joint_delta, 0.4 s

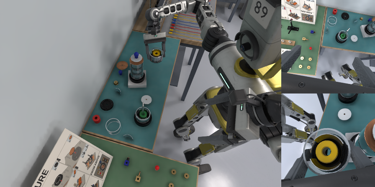R joints 94 103 -90 120 -55 82 -72, 284 -330 180, 1 58 -81, 100 -3 0, 75. L joints 147 65 -85 128 -56 88 -139, 291 170 426, 50 -32 -81, -54 -84 0, 110. Torso joints 441. Base. Camera 511 325 867, -11 -53 -84, -98 21 -1

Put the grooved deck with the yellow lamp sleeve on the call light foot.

R494421546607473402713489 B500500500
